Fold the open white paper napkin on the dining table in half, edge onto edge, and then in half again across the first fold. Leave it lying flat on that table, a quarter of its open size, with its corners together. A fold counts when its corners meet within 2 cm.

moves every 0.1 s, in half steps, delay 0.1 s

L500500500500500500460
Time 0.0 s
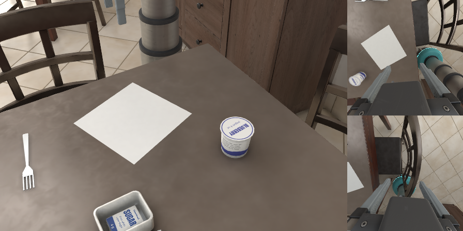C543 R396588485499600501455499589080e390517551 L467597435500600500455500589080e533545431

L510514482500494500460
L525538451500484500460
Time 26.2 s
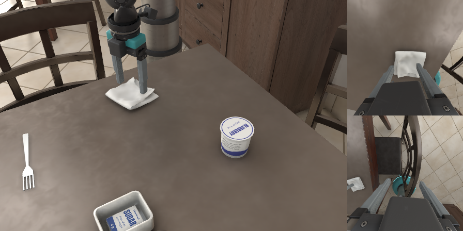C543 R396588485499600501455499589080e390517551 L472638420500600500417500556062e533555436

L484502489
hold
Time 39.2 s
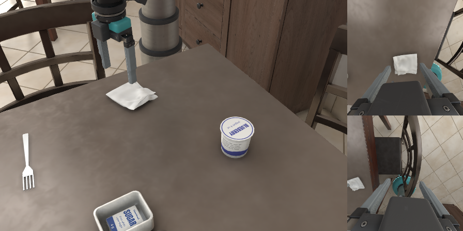C543 R396588485499600501455499589080e390517551 L468627419500600500425500566080e531548431

done
